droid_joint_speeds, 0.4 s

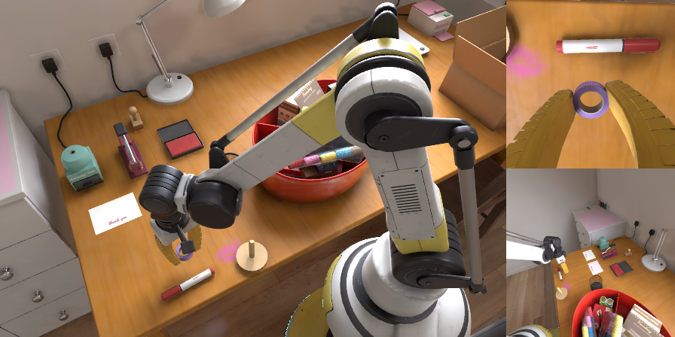R joints -7 27 141 0 90 40, 513 61 811, 0 0 -100, 54 84 0, 36. Torso joints 6. Camera 244 378 1617, 18 -59 -78, -96 -29 0

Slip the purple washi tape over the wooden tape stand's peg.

[0.12, -0.65, -0.14, 0.00, -0.02, 0.46, 0.74, 0.000]
